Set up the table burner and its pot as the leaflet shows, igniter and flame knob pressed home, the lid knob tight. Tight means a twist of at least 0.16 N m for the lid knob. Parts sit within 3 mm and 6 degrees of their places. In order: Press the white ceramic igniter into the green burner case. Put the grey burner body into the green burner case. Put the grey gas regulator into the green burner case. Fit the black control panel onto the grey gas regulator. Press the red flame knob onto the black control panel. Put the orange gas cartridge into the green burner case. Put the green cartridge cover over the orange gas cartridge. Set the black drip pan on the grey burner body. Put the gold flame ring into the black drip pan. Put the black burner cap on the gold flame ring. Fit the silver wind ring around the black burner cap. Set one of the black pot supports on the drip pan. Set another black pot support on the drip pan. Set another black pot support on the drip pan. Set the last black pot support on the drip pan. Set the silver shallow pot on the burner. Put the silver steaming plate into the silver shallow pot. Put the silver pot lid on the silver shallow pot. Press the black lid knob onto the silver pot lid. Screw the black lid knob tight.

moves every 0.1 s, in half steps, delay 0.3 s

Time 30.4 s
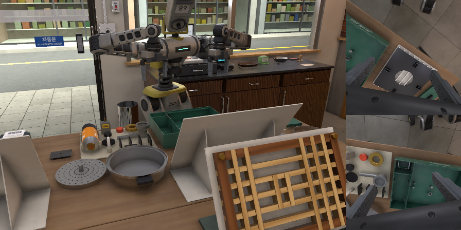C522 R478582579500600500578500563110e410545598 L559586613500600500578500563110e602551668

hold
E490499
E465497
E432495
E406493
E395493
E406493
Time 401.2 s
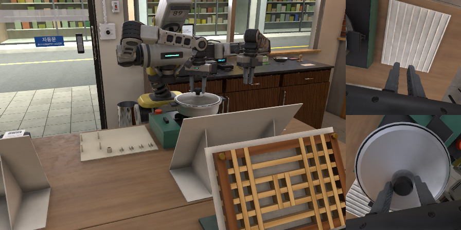C522 R527595561500600500405500531044e459527543 L589589578500600500596500529016e621556639

R500500500500390500500
R500500500500390500500
R500500500500390500500
R500500500500390500500
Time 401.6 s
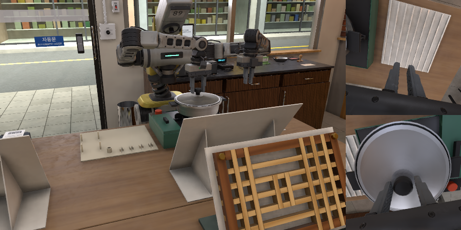C522 R527595561500600500412500453044e459533540 L589589578500600500596500529016e621556639

R500500500500390500500
R500500500500390500500
R500502500500390500500
R500502500500390500500
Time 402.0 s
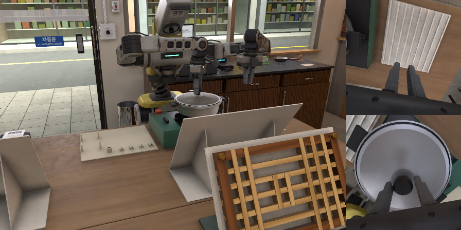C522 R527595561500600500466500406044e459538538 L589589578500600500596500529016e621556639

R501500503500390500500e503512499
R501500503500390500500
R500500500500390500500
R500500500500390500500
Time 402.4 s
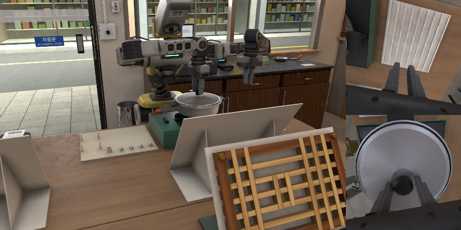C522 R527595561500600500555500417044e460543537 L589589578500600500596500529016e621556639

R500500500500390500500
R500502500500388500500
R500500500500390500500
R500500500500390500500
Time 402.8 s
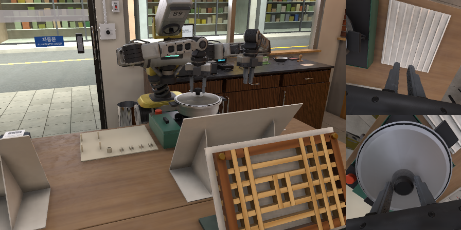C522 R527595562500600500599500485044e460546536 L589589578500600500596500529016e621556639

R502500501500390500500
R501500498500390500500e503506499
R500500500500390500500
R500502500500394500500
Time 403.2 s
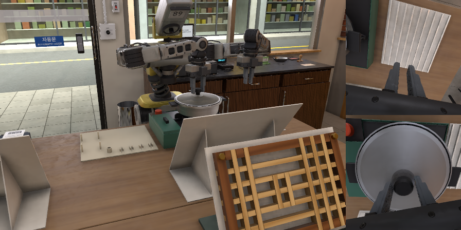C522 R527595562500600500578500563044e461550536 L589589578500600500596500529016e621556639

R500502500500412500500
R501500498500438500500
R500498500500466500500
hold
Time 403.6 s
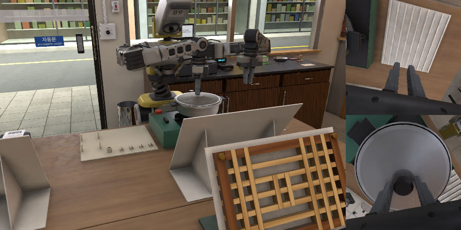C522 R527595562500600500517500599044e461552536 L589589578500600500596500529016e621555639

R500500500
hold
hold
hold
